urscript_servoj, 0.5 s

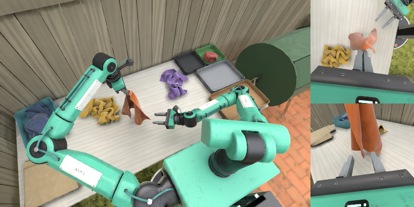R joints 56 40 -90 135 -4 -47 67, 448 30 168, 58 74 -34, 79 -62 -1, 44. L joints 99 43 -74 102 110 -97 -31, 551 155 397, -3 -26 -97, -100 9 1, 2. Torso joints 656. Base. Camera 47 252 1067, 47 -25 -85, -44 -90 2
servoj([0.9699, 0.7049, -1.5745, 2.3547, -0.0727, -0.8166, 1.1641]) # right
rq_move(154) # right
servoj([1.7314, 0.7419, -1.2964, 1.7751, 1.9193, -1.6978, -0.5428]) # left
rq_move(251) # left
set_torso([0.656])
set_base([0.000, 0.000, 0.0000])

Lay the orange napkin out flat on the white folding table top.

servoj([0.9586, 0.6376, -1.5680, 2.2744, -0.0736, -0.8030, 1.1581]) # right
rq_move(161) # right
rq_move(245) # left
set_base([0.000, 0.000, 0.0001])
